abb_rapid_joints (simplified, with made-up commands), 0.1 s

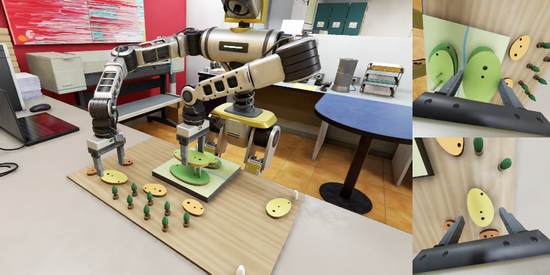R joints 77 32 -103 70 -94 67 124, 521 -211 59, 0 0 -100, 100 10 0, 78. L joints 91 16 -114 103 -94 66 -2, 369 23 116, 0 0 -100, 100 0 0, 76. Torso joints 440. Base. Camera 894 417 496, -76 -50 -43, -56 82 4
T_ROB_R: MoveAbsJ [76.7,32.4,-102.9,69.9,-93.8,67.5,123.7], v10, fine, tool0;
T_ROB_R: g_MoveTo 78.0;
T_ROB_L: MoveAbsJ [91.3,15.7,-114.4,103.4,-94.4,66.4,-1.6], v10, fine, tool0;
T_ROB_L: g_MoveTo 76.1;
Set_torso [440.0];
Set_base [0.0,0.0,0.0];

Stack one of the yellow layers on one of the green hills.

T_ROB_R: MoveAbsJ [75.2,31.4,-103.2,67.9,-94.3,66.2,123.2], v80, fine, tool0;
T_ROB_L: MoveAbsJ [90.3,15.4,-115.0,102.9,-95.5,65.7,-1.4], v50, fine, tool0;
T_ROB_L: g_MoveTo 66.6;
